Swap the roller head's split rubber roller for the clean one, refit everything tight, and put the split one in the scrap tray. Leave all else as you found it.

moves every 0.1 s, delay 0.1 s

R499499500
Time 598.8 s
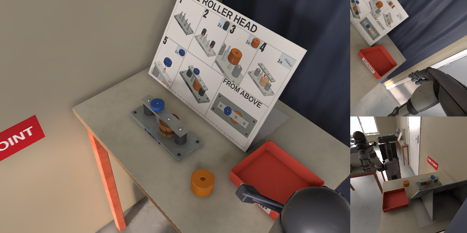C548 R553630308500600500572500569081t513490603i518589604m503589605r489590602e498633249

hold
Ri501500500r500491501
Rm501500500r500464495
Ri502500500m502500500r502447472
Rr502458456
Rr502483465
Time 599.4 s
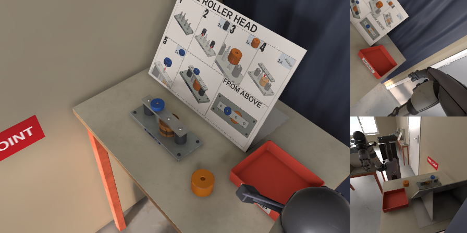C548 R553630308500600500572500569081t513490603i519589604m505589605r490542585e498633249

Rr501497483
Rr500499494
Rr500500495
R499500501
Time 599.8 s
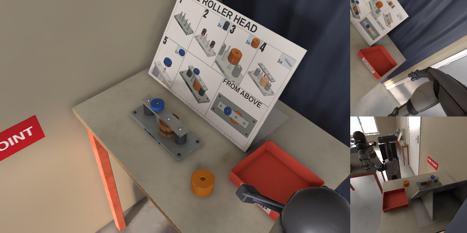C548 R553630308500600500572500569081t513489603i520589604m505589605r492533557e498633249

Re498496496
hold
Re496489490
R499500500e495485488
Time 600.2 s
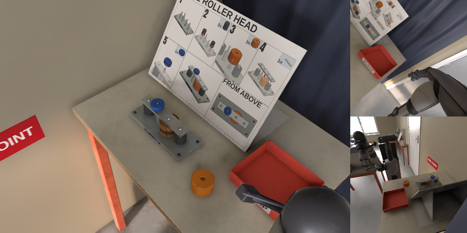C548 R553630308500600500572500569081t513489603i520589604m505589605r492534555e498631248

Re494481485
Re493479485
Re493478485
Re493476484
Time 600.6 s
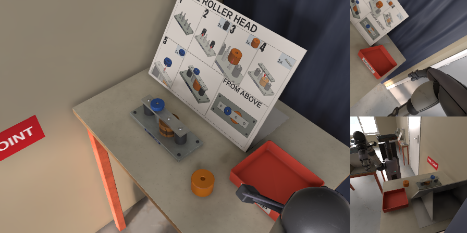C548 R553630308500600500572500569081t513489603i520589604m505589605r492534555e496625244

Re494474484
R499500500e494472484
Re494471485
Re495470486
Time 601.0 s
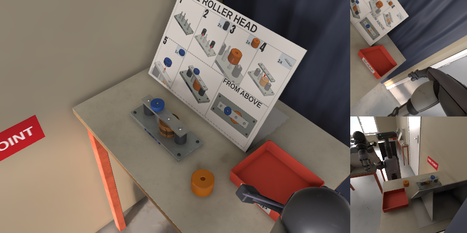C548 R553630308500600500572500569081t513489603i520589604m505589605r492534555e494617239

Re495469487
Re496469487
Re498469488
Re503471486
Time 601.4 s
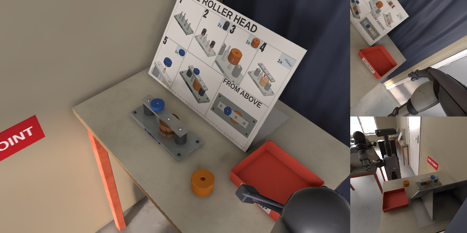C548 R553630308500600500572500569081t513489603i520589604m505589605r492534555e493607235

R499500500e509473484
Re512475483
Re512476485
Re510476488
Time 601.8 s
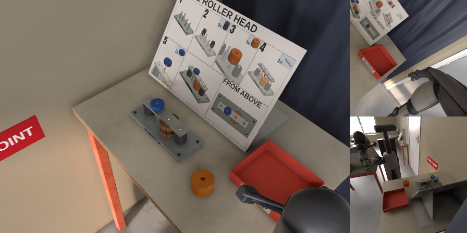C548 R553631307500600500572500569081t513489603i520589604m505589605r492534555e495599230

Re508475490
Re506474492
R499499501e505473494
Re504472496
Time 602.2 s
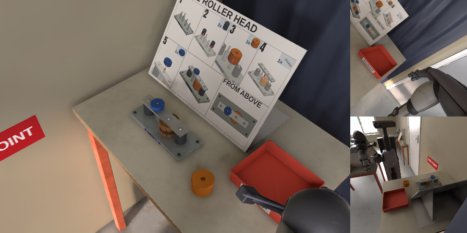C548 R553631307500600500572500569081t513489603i520589604m505589605r492534555e498591227

Re503472497
Re502472498
Re501472499
Re501472500
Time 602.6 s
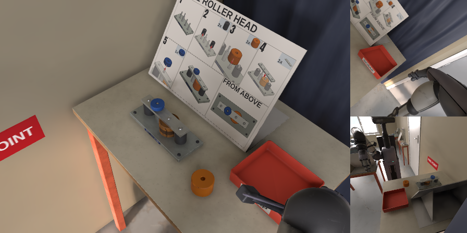C548 R553630308500600500572500569081t513489603i520589604m505589605r492534555e498582227

Re501472501
R498499501e501473502
Re501477502
Re501481502
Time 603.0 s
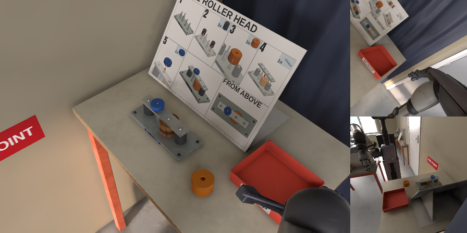C548 R553630308500600500572500569081t513489603i520589604m505589605r492534555e499574227

Re501484502
R499498500
Re500489502
hold
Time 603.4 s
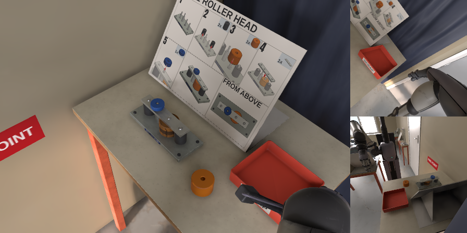C548 R553630308500600500572500569081t513489603i520589604m505589605r492534555e499570228

hold
hold
hold
B500500501
B503503508
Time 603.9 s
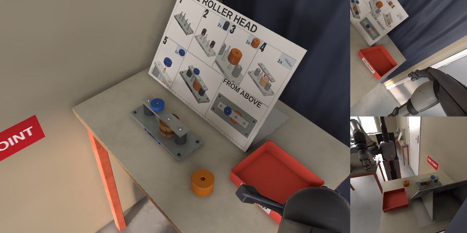C548 R553630308500600500572500569081t513489603i520589604m505589605r492534555e499569228

B509509520
B516516536
B521523550
B525528561
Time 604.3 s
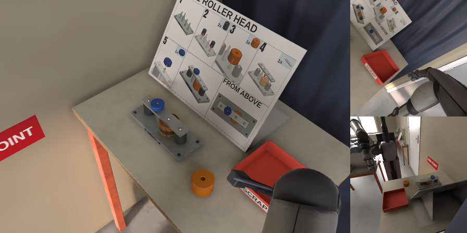C548 R546630326500600500566499575081t513489603i520589604m505589605r492534555e500569243

B528532569
B530535575
B531536577
B530535575
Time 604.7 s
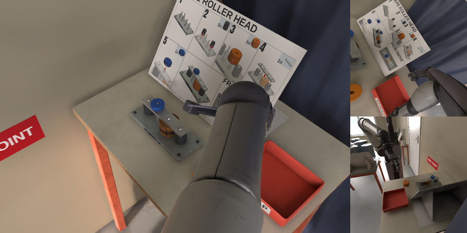C548 R529630362500600500551500586081t513489603i520589604m505589605r492534555e498569276

B528532570
B525528562
B521523551
B516517538
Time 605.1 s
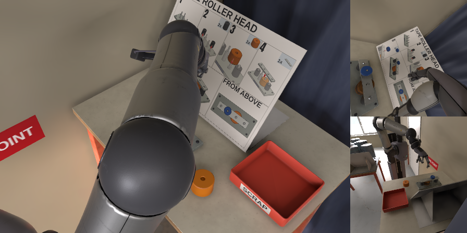C548 R504630397500600500534500594081t513489603i520589604m505589605r492534555e491569304

B509510522
hold
hold
hold
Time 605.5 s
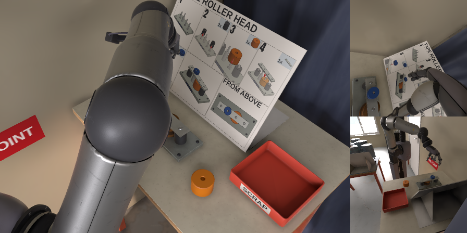C548 R495630405500600500528500596081t513489603i520589604m505589605r492534555e488569309

hold
hold
hold
hold
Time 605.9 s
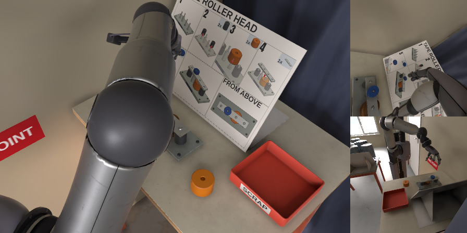C548 R495630405500600500528500596081t513489603i520589604m505589605r492534555e488569309

hold
Re509504499
Re521509498
Re531515498
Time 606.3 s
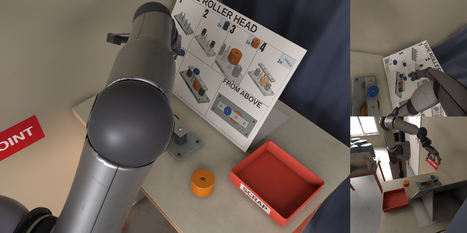C548 R495630405500600500528500596081t513489603i520589604m505589605r492534555e491569309

Re536519499
Re538523500
R499501500500501500500t500505501i500492501m500495500e534523502
R498508502500506500500t500512501i500485501m500488500e520515505
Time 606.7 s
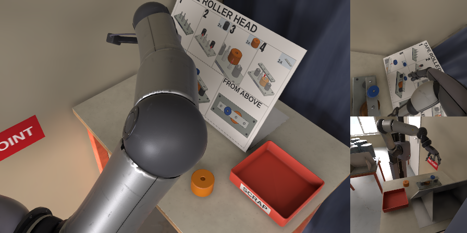C548 R495630405500600500528500596081t513490603i520588604m505589605r492534555e502576309

R497517503500511500500t500512501i500487500m500488500
R495525505500517500500t500511500i500496500m500489500
R493529505500521499500t500505500i500498500m500495500
R492531505500524499500t500505500i500496500
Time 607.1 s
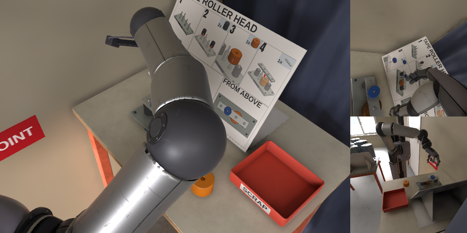C548 R495635406500600500540500592059t513504605i520575605m505575605r492534555e500576313

R492531504501525499500t501516499i500490500m500493499r500500498
R492529505501525500500t500506500i500498500m500497500r501500500e468492526
R492529505501525500500t500496500i500503500m500501500r500500501e470496527
R492528505500525500500
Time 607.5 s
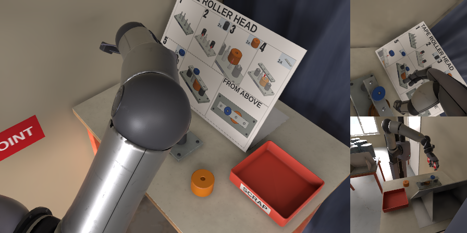C548 R492646407500600500565500576047t513512605i520570605m505571605r492534555e490573320

R492529505500525500500m500502500
R492529504500525500500
R492530504500524500500
R493532503500523500500
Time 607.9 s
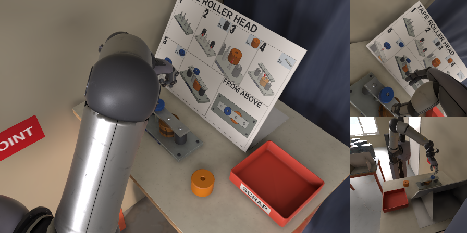C548 R490656409500600500583500556054t513506605i520573605m505573605r492534556e481574330

R495534502500520499500
R497532501e487513523
R498526501500507500500
R499516500
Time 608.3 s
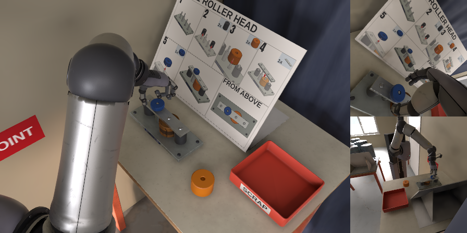C548 R489666409501600500591500541054t513506605i520573605m505573605r492534556e476578338

hold
hold
hold
hold
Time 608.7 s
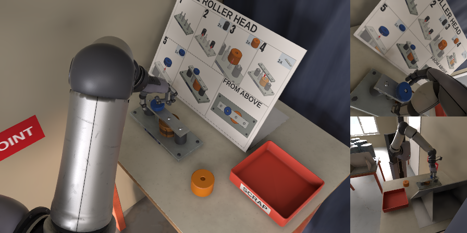C548 R489668409500600500592500540054t513506605i520573605m505573605r492534556e476579339

hold
hold
R499499499
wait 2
R500499500500499499500t500505500i500495500m500495500
R501499500500498499500
R501499500500496499500t500505500i500495500m500495500
R501499500500494500500t500504500i500495500m500495500
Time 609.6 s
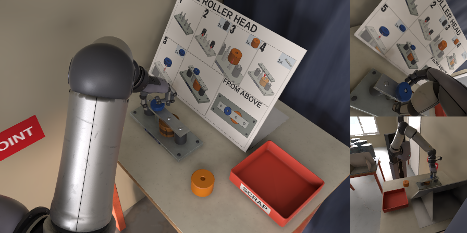C548 R489668410501600500591499542045t513510605i520568605m505568605r492534556e476578339

R500499500500490500500t500504500i500495500m500495500
R500499500500485500500t500504500i500495500m500495500
R499498500500475500500t500504500i500495500m500495500
R499498500500463500500t500504500i500495500m500495500e525495482
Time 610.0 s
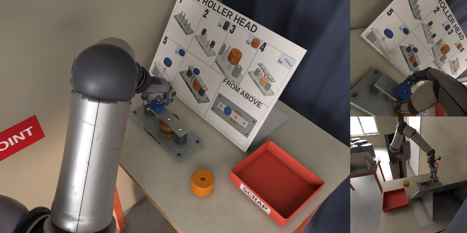C548 R489668410501600500584499554035t513515605i520562605m505562605r492534556e478577337

R499498499500449500500t499501500i500499500m500498500e540498475
R499499499500438500500t500515497i499493498m500494498r500500499e556506471
R499499499500436500500t502530490i498485496m500487495r500500497e569518470
R499499499501438500500t504540483i498479493m499481492e578533471
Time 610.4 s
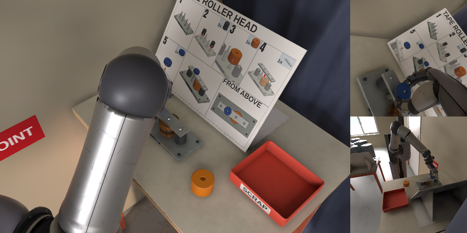C548 R490668410501600499540500592031t514517604i520561605m505561605r492534554e492578329

R499499499501442500500t503538483r500500498e579549474
R499499500501444500500t504538483i498476493m500479492r500500498e574562479
R500498500501444500500r500500498
R500498500500442500500r500500498
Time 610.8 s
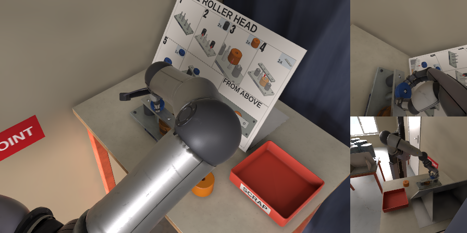C548 R490668410501600500479500598029t513518604i521560605m505560605r492534551e516595322

R500499500500439500500
R500499499500435500500t504539481i496478492r500500498
R500499499501430501500
R500499499501426501500
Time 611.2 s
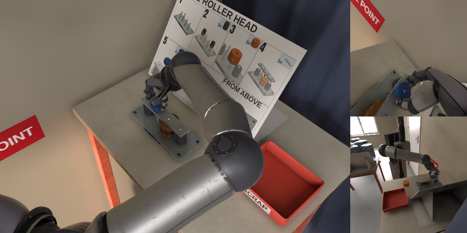C548 R490667411501600499423501564030t514518604i519561606m505560605r492534549e522611326

R499499499501424501500t503538482r500501498
R499499499500423501500
R499499499500423500500
R499499499500426500500
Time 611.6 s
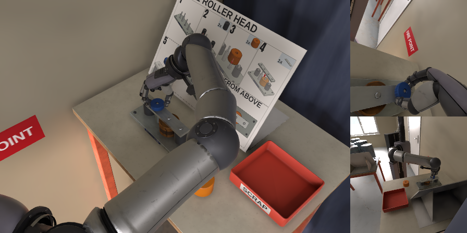C548 R489667411500600500401500488029t514519604i519562606m505560605r492535547e512618343

R500498498500436500500t502538483i499476492m499479491r500501499
R500498498499449499500
R500498498499468499500
hold
